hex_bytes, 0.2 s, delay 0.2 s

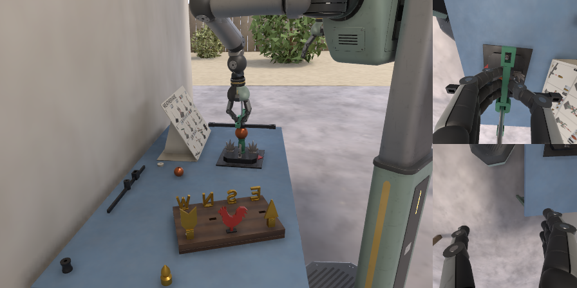R 488 176 1611, 0 100 0, -99 0 16, 126, tips 0 -75 145, 23 74 147, 0 74 147, -23 74 147. L 89 403 1315, 5 100 4, -98 4 19, 6, tips 0 13 144, 23 -10 146, 0 -11 146, -23 -11 147. Base. Camera 609, -1 36 93, 100 2 0

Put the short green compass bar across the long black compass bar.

8008008008008008000008008008008008008008008008008008008007FC8018197FA7FA800FFF800800800800800800800800800800800800800800800
